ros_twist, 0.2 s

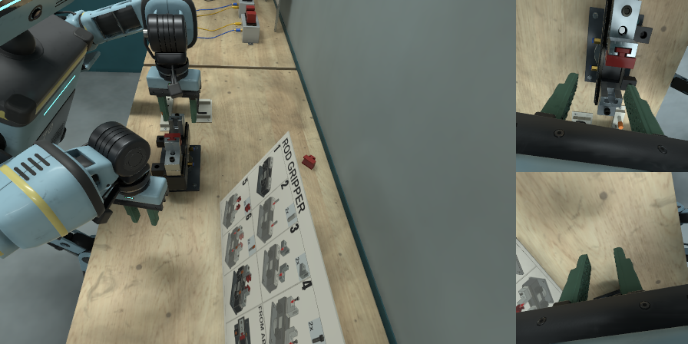R 440 -280 126, -1 0 -100, -100 9 1, 30. L 472 -27 201, 0 0 -100, -100 -3 0, 58. Base. Camera 644 -619 694, 5 65 -75, 100 3 9

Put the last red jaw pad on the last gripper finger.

right_twist: {linear: {x: 0.000, y: 0.000, z: 0.000}, angular: {x: 0.00, y: 0.00, z: 0.00}}
right_gripper: {position: 0.030}
left_twist: {linear: {x: 0.164, y: 0.215, z: 0.057}, angular: {x: 0.00, y: -0.01, z: -0.61}}
left_gripper: {position: 0.058}
cmd_vel: {linear: {x: 0.000, y: 0.000}, angular: {z: 0.00}}
